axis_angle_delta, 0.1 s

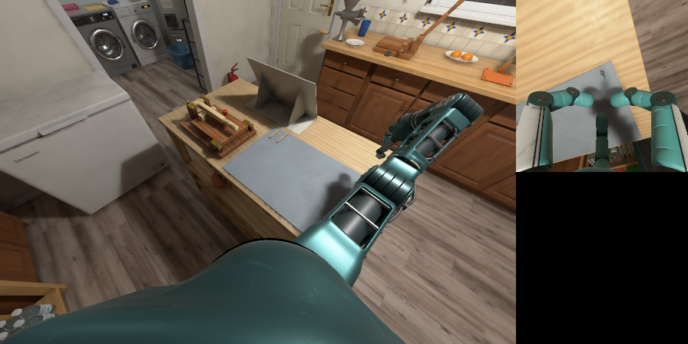R 603 -367 169, 0 0 -100, -100 -6 0, 28, tips 0 -23 137, 19 11 136, -19 11 137. Base. Head 11 54. Camera 102 14 642, 58 11 -81, 19 -98 0

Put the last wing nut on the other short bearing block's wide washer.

position: 0.0 0.0 -2.0; rotation: 0.14 -0.46 -0.88 0.2; thumb: 0.0 0.0 0.0; index: 0.0 0.0 0.0; middle: 0.0 0.0 0.0
base: 0.0 0.0 0.0
